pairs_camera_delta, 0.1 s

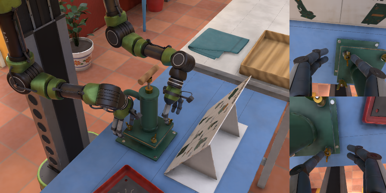R -78 128 1204, 2 75 66, -54 56 -62, 56, tips 0 -42 146, 12 32 147, -12 31 147. L 113 76 1260, 2 77 64, -55 55 -63, 56, tips 0 42 146, 12 -32 147, -12 -31 147. Base. Camera 1737, -1 -76 -64

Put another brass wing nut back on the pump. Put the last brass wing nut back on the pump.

R: position x=-3 y=+7 z=-11 rotation rx=-0.8 ry=+0.1 rz=+0.7 grip=+48 thumb thumb_x=+0 thumb_y=-29 thumb_z=-5 index index_x=+0 index_y=+26 index_z=-1 middle middle_x=+0 middle_y=+27 middle_z=-1 | L: position x=+4 y=-9 z=+9 rotation rx=+0.0 ry=+0.0 rz=+0.0 grip=+49 thumb thumb_x=+0 thumb_y=+30 thumb_z=-5 index index_x=+0 index_y=-27 index_z=+0 middle middle_x=+0 middle_y=-27 middle_z=+0 | base forward=+0 left=+0 turn_left=+0.0
